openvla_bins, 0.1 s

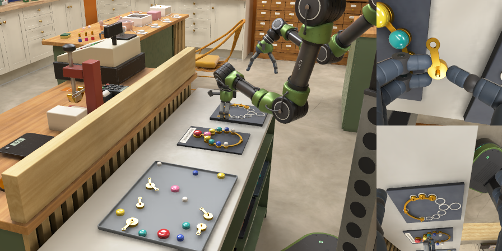R 391 -296 2173, -8 98 17, 95 13 -30, 126, tips 0 -75 146, 12 74 147, -12 74 147. L 170 -34 1868, -1 93 37, 26 -35 90, 15, tips 0 16 130, 12 -16 131, -12 -15 131. Base. Camera 1608, 0 -91 -41

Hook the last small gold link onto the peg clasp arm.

128 128 128 128 128 128 255 128 128 128 128 128 128 128 128 128 133 124 137 128 138 131 0 128 128 128 128 128 128 128 128 128 128 128 128
